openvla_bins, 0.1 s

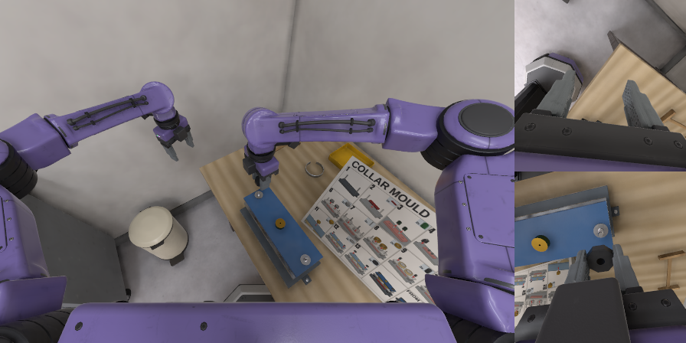R 10 26 595, 1 58 82, -52 -70 49, 34. L -264 -76 700, 0 57 82, 55 -68 48, 66. Base. Head 0 55. Camera 1512, 0 -57 -82

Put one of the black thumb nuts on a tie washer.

128 132 135 128 128 128 1 128 128 128 128 128 128 179 128 128 128 128 128
